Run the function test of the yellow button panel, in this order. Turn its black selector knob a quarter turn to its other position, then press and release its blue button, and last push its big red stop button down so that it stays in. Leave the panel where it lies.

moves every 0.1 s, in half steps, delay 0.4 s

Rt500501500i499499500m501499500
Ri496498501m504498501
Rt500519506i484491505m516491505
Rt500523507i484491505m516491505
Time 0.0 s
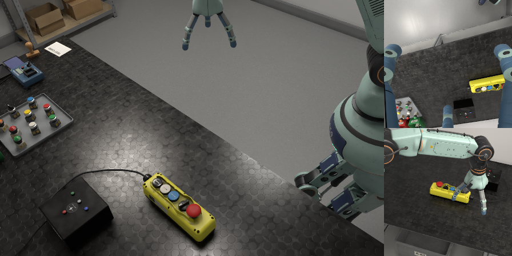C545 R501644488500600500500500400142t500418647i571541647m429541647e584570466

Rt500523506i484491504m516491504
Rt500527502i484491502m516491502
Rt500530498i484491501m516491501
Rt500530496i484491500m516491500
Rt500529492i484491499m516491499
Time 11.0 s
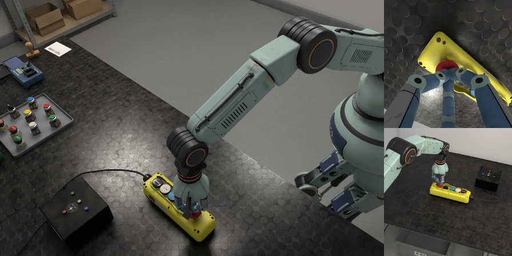C545 R484709381499600500419499558000t500496646i506504646m494504646e553611420

R500454502
R500430500
R502452500
hold
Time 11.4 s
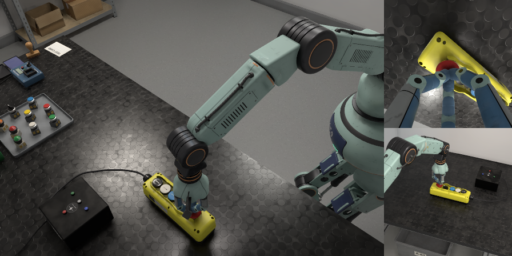C545 R484709381499600500419500558000t500497646i506504646m494504646e553611420

hold
hold
R502482502t500522485i471482475m527483477
R507464505t500501499i489492493m510493494
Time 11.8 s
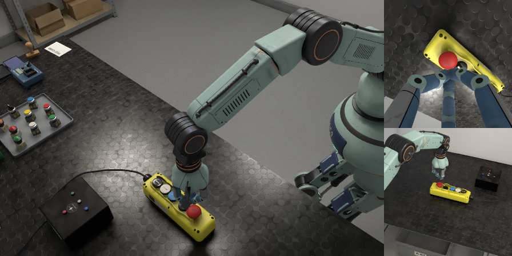C545 R484699381499600500419500558000t500497646i506504647m494505646e555607421

R516450510t500460509i531517507m468517508
R526438515t500428504i555531504m443532504
R535432519t500436502i562536500m437536500
R539434523t500458493i545526493m456525493
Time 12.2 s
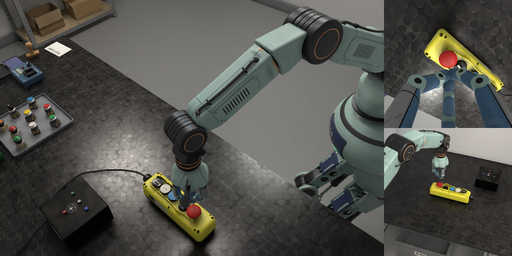C545 R484696381500600500419500558000t500497646i506504647m494505646e555606422

R541440523t500479493i522513493
R539446521
R531458518
R522474513
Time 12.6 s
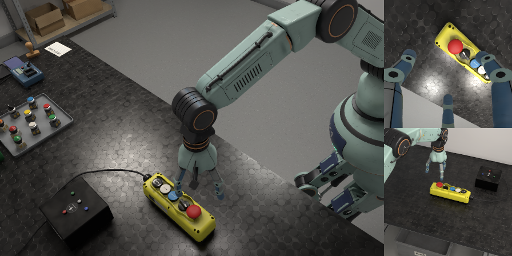C545 R491683385499600500419500558118t500432652i557533652m442534652e562595425

R511488507t500501500
hold
hold
hold
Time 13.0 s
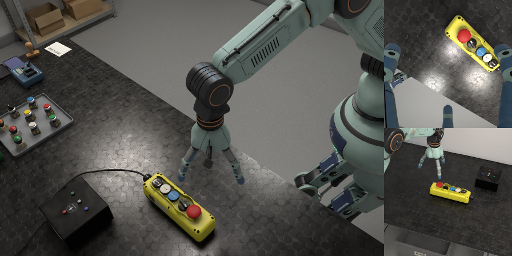C545 R498672389499600500419500558142t500416646i571541647m429541647e570585430

hold
hold
hold
hold
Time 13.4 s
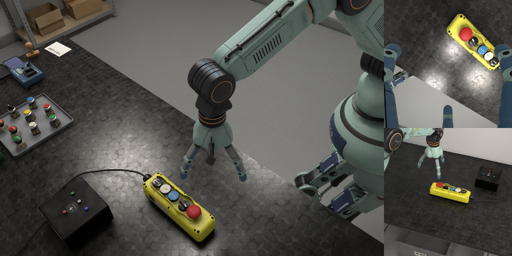C545 R499671389500600500419500558142t500418647i571541647m429541646e571583431

hold
hold
hold
hold
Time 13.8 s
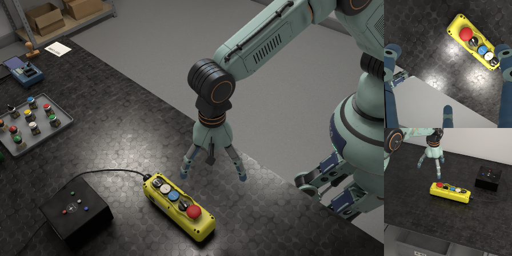C545 R499671389500600500419500558142t500418647i571541647m429541646e571583431

hold
hold
hold
hold
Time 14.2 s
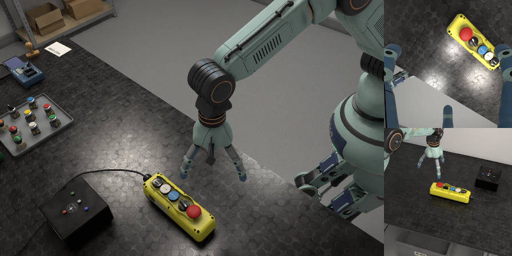C545 R499671389500600500419500558142t500418647i571541647m429541646e571583431

done
